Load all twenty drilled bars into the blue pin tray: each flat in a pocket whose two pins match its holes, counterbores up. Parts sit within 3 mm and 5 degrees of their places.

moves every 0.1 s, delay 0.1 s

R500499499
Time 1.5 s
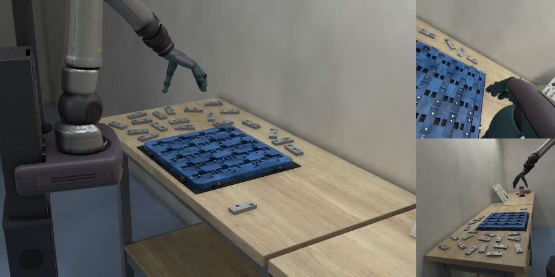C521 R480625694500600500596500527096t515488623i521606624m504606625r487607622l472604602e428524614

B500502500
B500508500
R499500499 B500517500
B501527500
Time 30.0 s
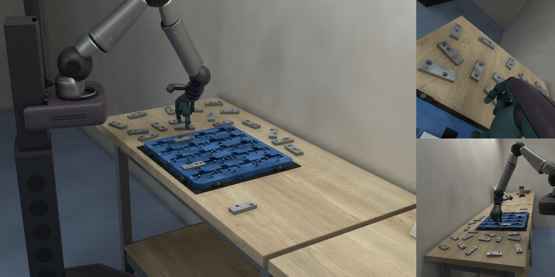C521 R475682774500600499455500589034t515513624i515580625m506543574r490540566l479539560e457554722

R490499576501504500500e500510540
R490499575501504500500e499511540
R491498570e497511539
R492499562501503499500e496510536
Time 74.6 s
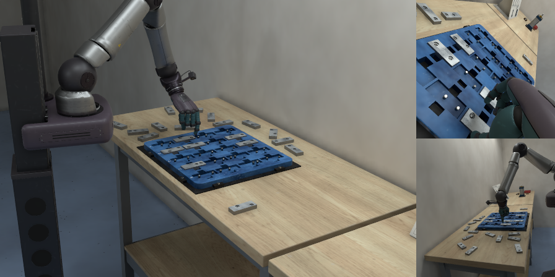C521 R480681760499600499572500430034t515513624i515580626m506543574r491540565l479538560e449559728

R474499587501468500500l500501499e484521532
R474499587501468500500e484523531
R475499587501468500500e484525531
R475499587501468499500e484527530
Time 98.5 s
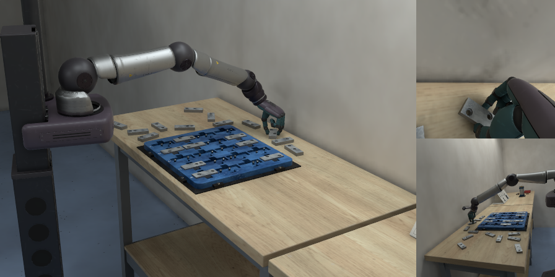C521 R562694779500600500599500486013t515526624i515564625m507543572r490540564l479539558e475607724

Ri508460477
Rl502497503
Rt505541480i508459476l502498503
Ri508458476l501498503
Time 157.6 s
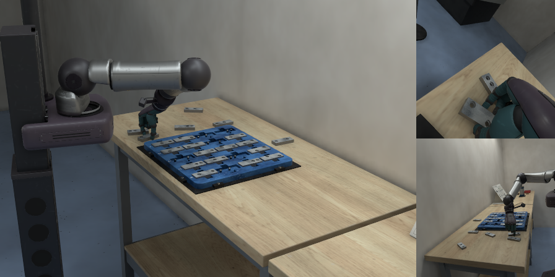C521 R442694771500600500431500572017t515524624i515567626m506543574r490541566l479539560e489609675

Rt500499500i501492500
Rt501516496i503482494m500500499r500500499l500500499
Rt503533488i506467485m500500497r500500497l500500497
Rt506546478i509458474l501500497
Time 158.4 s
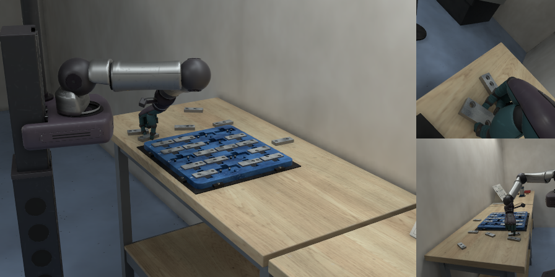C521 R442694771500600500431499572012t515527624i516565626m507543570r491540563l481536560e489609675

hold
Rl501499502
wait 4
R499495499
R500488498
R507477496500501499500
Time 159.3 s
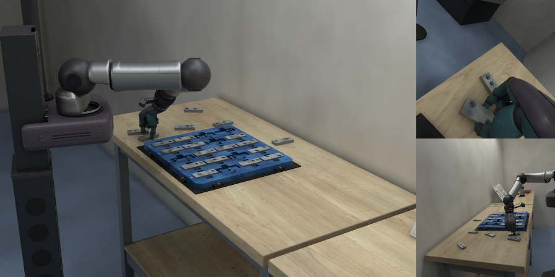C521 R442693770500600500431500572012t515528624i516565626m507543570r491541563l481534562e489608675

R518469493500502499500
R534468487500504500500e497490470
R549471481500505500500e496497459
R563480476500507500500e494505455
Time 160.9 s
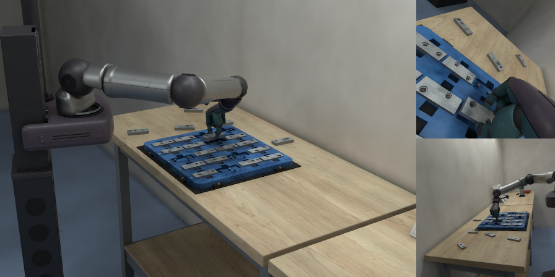C521 R506685748499600501449499586012t515528624i516566626m507543570r491541563l481534562e484614649

hold
hold
R499501499500502499500
R500503499500503499500
R500505499
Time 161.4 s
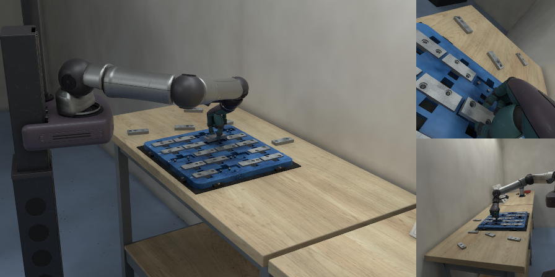C521 R506685748500600500449499586012t515528624i516566626m507543570r491541563l481534562e484614649

R500505500500502500500
R499506500
R499506500
R499507499
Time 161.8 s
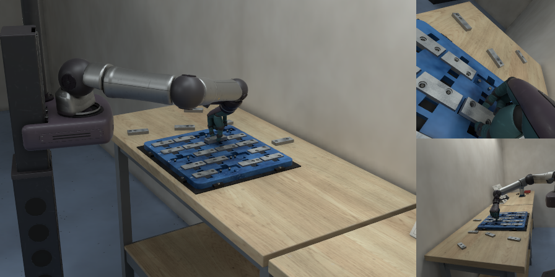C521 R506687748500600500451500587012t515528624i516566626m507543570r491541563l481534562e484614649

R499507499
R499506499
hold
hold
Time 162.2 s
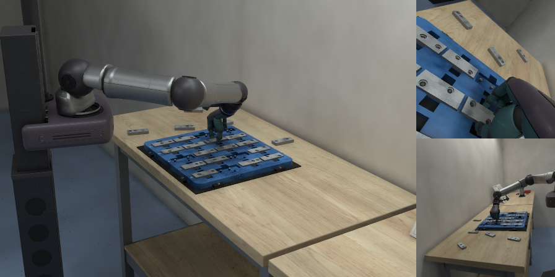C521 R506690748500600500451500587011t515528623i516566626m507543570r491541563l481534562e484615649

hold
hold
Rt502522492i503476491l500500501
R500500499t501500500i500499500l500501500
R500500499t500498500i500502500l501500500
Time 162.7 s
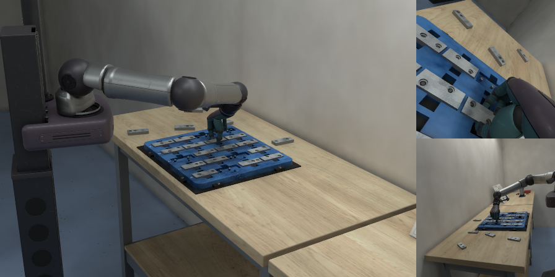C521 R506690748500600500451500587012t515528623i515566626m507543570r491541563l481534562e484616649

R500498499t500496500i501504500l501500500
R499494499t500491500i501509500m500500501r500500501l500501500
R499489501t500486500i500515499m500500502r500500502
R497482508500502500500t501489500i500511499m500500503l499503498
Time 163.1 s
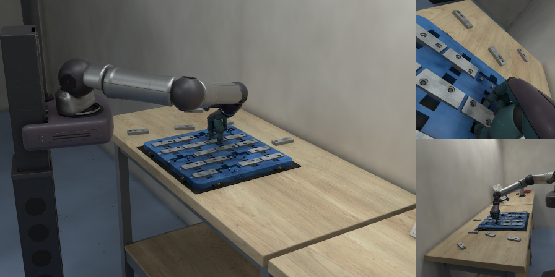C521 R506689748500600500451500587022t515522623i516574626m507543571r491541564l481535562e484615649

R495477518500503500500t500491501i499505500l499502499e503488509
R491478535500506500500t500496501m500500502e507488521
R488483550500508500500t500500501i500499500r499500501l500501500e509490533
R485490564500511500500i500499500e511488547
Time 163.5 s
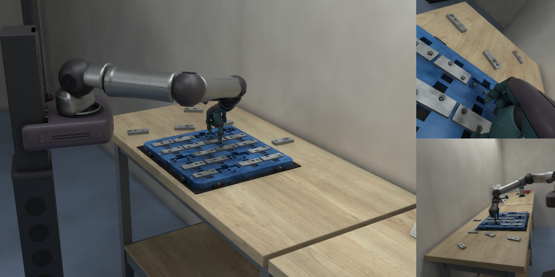C521 R505684752500600500454500589036t515511624i515582626m507543573r491541565l479537561e485612651

R484495573500513500500i500499500l500501500e510490554
R482497578500513499500l500501500
R481498580501514499500
R481498581501514499500
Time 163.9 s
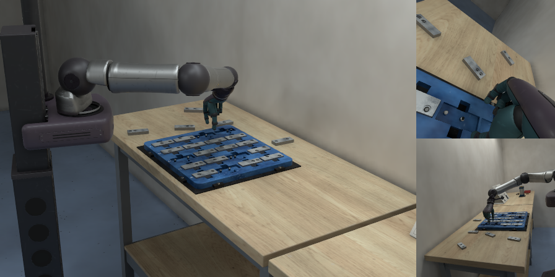C521 R500682776500600499466500594034t515513625i515580626m507543574r490541566l479538561e489607672

R481498581501514499500l500501499e497492572
R481498582501514500500
R481498582501514500500
R481499582501514500500
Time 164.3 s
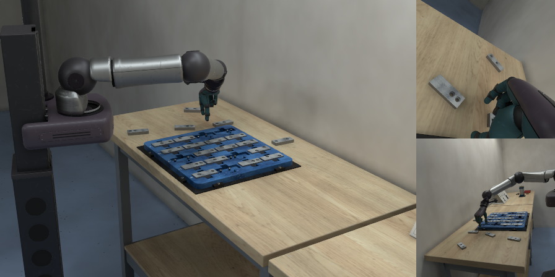C521 R495681798500600499478500598034t515513625i515580626m507543574r490541566l479539560e488605688

R482499581501514499500
R482498581501514499500e469504578
R482498580501514499500e462507577
R483498574501513499500e459513573
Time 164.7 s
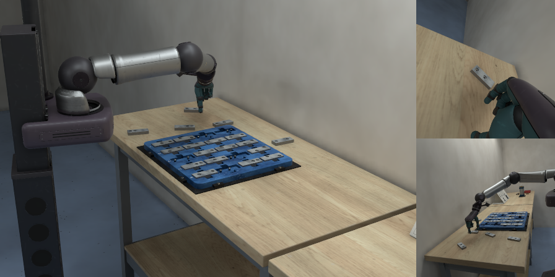C521 R489682826499600500495500600034t515513625i515580626m507543574r490541566l478539560e478605718

R484498565501512499500e458514563
R488498550501509499500
R492499534500507499500
R496499519
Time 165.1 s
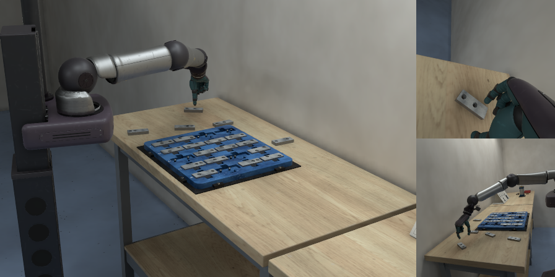C521 R485681844499600500505500600034t515513625i515580626m507543574r490541566l478539560e469608732

hold
R498499503
hold
hold
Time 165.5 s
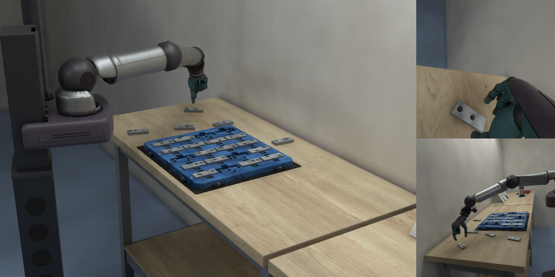C521 R484681849500600500509500600034t515513625i515580626m507543574r490541566l478539560e464609737

hold
hold
hold
R499498498
hold
hold
R499498498
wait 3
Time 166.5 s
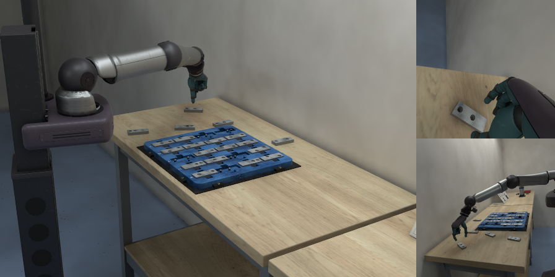C521 R484681849500600500509500600034t515513625i515580626m507543574r490541566l478539560e465609737

R498512501t500505500i500495500
R497525504501501500500
R496533505i500495500
R497532504t500505500i500494500
R499524501i500494500
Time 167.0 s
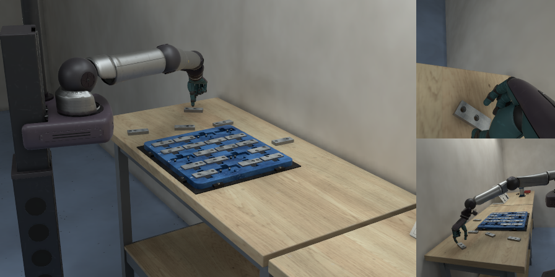C521 R484687850500600500510500600028t515517625i515576626m507543574r490541566l478539560e463613739

R499515499t500505500i500494500
R499508499t500505500i500494500
Rt500505500i500494500
Rt500505500i500494500
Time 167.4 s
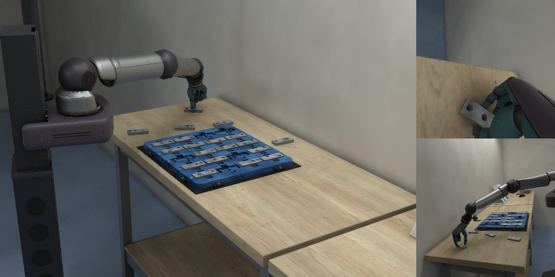C521 R483693851500600501510500600018t515523625i515568626m507543574r490541566l478539560e461618740

Rt500503500i500499500
Rt501517495i503482494m500500499r500500499l500500499
Rt503533487i506467485m500500497r500500497l501500497
Rt506544478i509457475
Rt505544478i508458476m500500497r500500497l501501497
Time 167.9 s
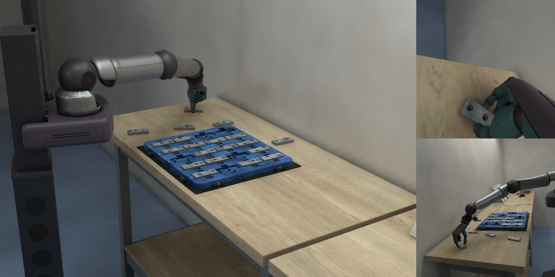C521 R483694851500600500510500600013t515526624i515565625m507543572r490541564l479539558e461618741

Rm500500497r500500498l503497502
Ri509457475
Rt505541480
Rl502498504
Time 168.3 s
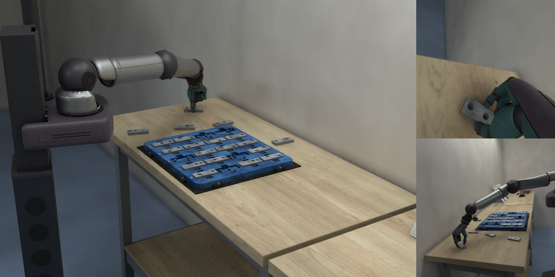C521 R483694851500600500510500600011t515529624i515567625m507543569r490541562l481536559e461618741

Ri509455475
hold
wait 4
R499493498
R498486497
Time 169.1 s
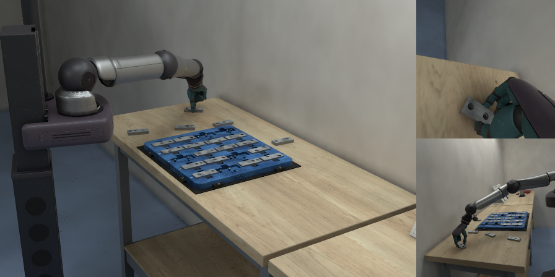C521 R483694851500600500510500600011t515529624i515566625m507543569r490541562l481534562e461618741

R495475490500499500500
R489468481
R481466466500498500500e530453465
R472470451500497500500e532445456
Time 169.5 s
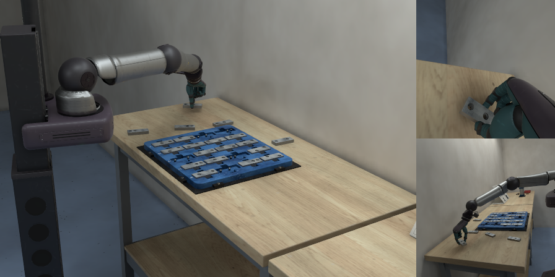C521 R481686847500600501509499600011t515529624i515566625m507543569r490541562l481534562e466608735

R465480437499495500500e530445450
R461489427499494500500
R458497422499494500500
R458500419499494501500
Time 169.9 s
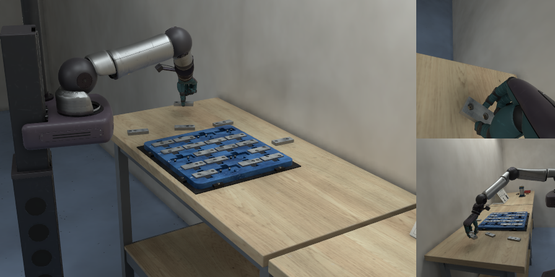C521 R471681828501600501504499600011t515529624i515566625m507543569r490541562l481534562e474590720

R459500418499493501500e499444461
R461500418499493501500e493445465
R465500425500493501500
R470500433500493501500e483455480
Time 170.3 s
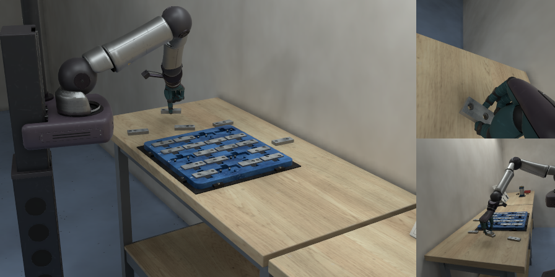C521 R459681804501600501497499600011t515529624i515566625m507543569r490541562l481534562e472572709

R474500440499493501500e493472475
R475501436499493501500e510491457
R476501428499491501500e521503439
R480501419500489501500e515498435
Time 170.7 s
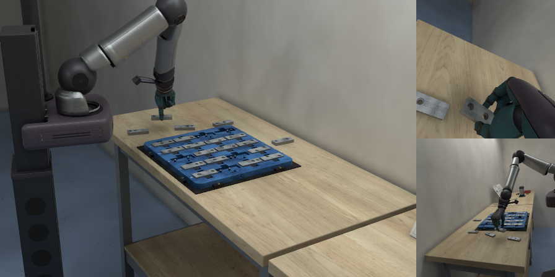C521 R452681785500600500489500599011t515529624i515566625m507543569r490541562l481534562e473566698

R487500415500487500500e499482444
R503500423500484500500e475459476
R521500434500483500500e461449505
R542500452500482500500e460455527
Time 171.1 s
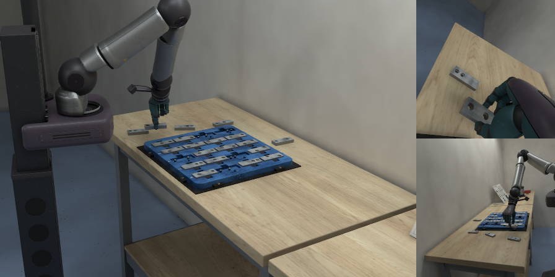C521 R450681764501600501477499597011t515529624i515566625m507543569r490541562l481534562e474563684

R562498472500483500500e470473537
R576497491499484500500e485493539
R583497506499486500500e499510538
R581498516498488500500e509522534
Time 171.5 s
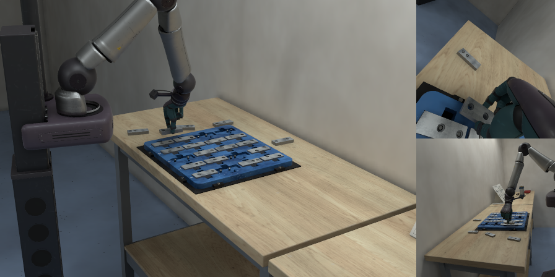C521 R468681756500600502460499592011t515529624i515566625m507543569r490541562l481534562e464552692

R573501520499490500500
R560505520499492500500
R544509517
R529511512500497499500
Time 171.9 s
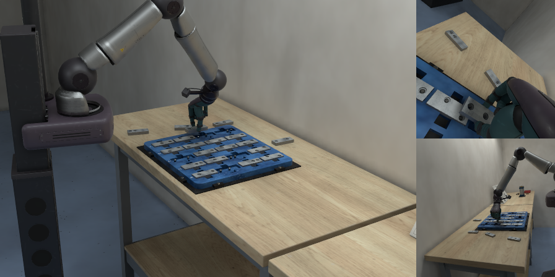C521 R492683762499600500450500587011t515529624i515566625m507543569r490541562l481534562e469562703

R516508507500498499500
hold
hold
hold
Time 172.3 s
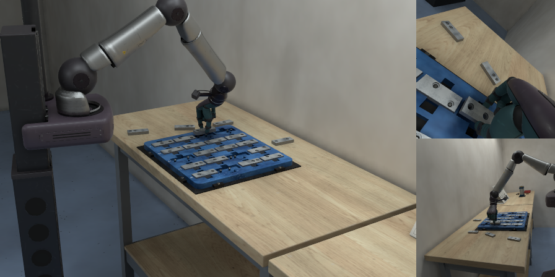C521 R496685764500600500449500586011t515529624i515566625m507543569r490541562l481534562e470565705

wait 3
R500501499
R500504499
R500506499500501500500
R500506499
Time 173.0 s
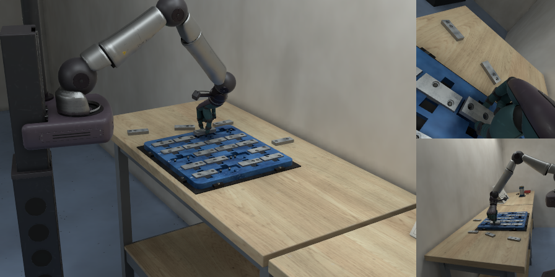C521 R496686764500600500449500586011t515529624i515566625m507543569r490541562l481534562e471566706

R500505499
R500505499
R500507499
R499507499
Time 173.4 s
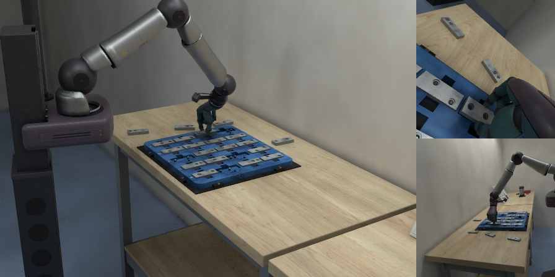C521 R496688764500600500450500586011t515529624i515566625m507543569r490541562l481534562e472568706

R499506499
hold
hold
hold
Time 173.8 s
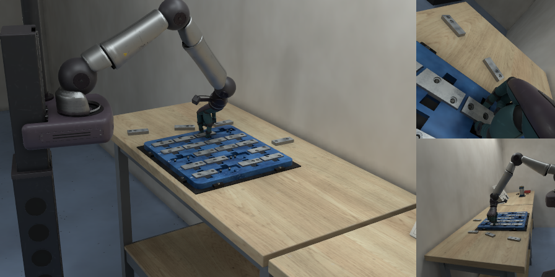C521 R496690764500600500450500586011t515529624i515566625m507543569r490541562l481534562e472569706

Rt502522492i504475491l500499500
R499501499t501500500i500499500l500501500
R500500499t500498500i500502500l500501500
R500498498t500497500i500505500l501500500
R500494498t500490500i500510500m500500501r500500501l500501500
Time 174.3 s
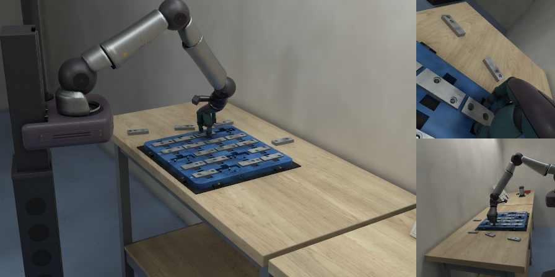C521 R496690764500600500450500586016t515525624i515569626m507543569r490541562l480534562e472569706

R498489500t500484500i500516500m500500502r500500502
R495482506500503500500t500489500i500509500m500500504l499503498
R490477513500506500500t500491500m499500504r500500502e488483500
R482478526500512500500r500500502l500502500
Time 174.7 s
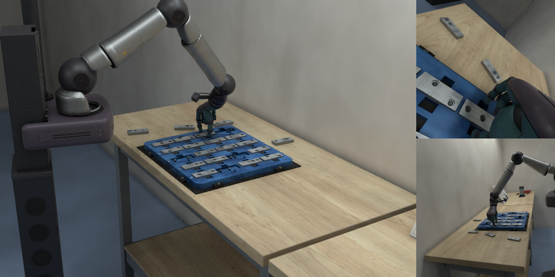C521 R495686766500600500451500587035t515513624i515581626m507543573r490541564l479537560e470566706

R474482538500517500500t500500501l500502500
R467488549501522500500
R463494556501525500500t500502500r500499501
R463497554500525500500e481492524
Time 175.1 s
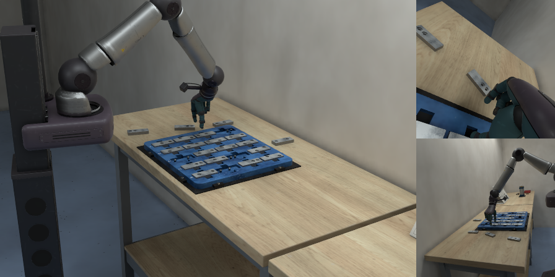C521 R487681779500600500470500595035t515512625i515581626m506543574r490541565l479539560e464561711

R466498549500523500500i500499500
R474498538500518499500
R481499526501513499500
R489499515501508499500
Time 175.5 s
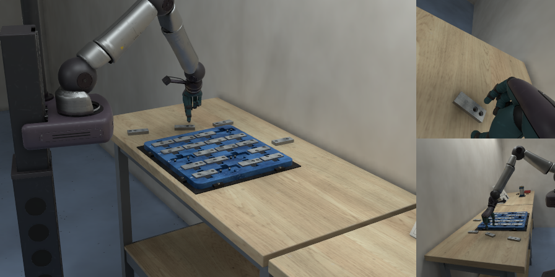C521 R478681793500600500491500600033t515513624i515580626m506543574r490540566l479539560e459559718

R494499507
R497499502500502500500
hold
hold
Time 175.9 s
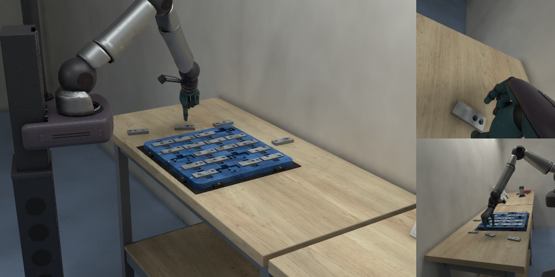C521 R477681795500600500495500600033t515513624i515580626m506543574r490540566l479539560e458559719

hold
R498512502t500505500i500495500
R496525504
R496534505i500495500
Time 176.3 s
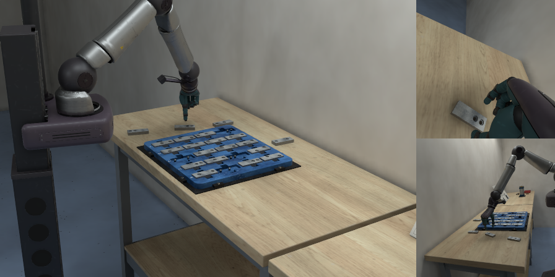C521 R476684795500600500495500600028t515517624i515577626m506543574r490540566l479539560e460561719

R497533504t500504500i500494500
R498524502i500494500
R498515500t500504500i500494500m500500501
Rt500504500i500494500
